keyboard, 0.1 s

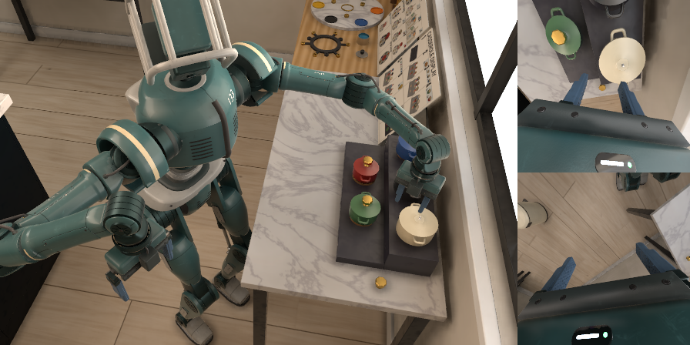R -223 837 459, 0 100 0, 63 0 78, 110. L 421 982 758, 0 100 0, 82 0 -57, 56. Base. Camera 1216, 1 75 66, 100 -1 0

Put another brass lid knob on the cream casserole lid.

L> a7 f2 s17 q3
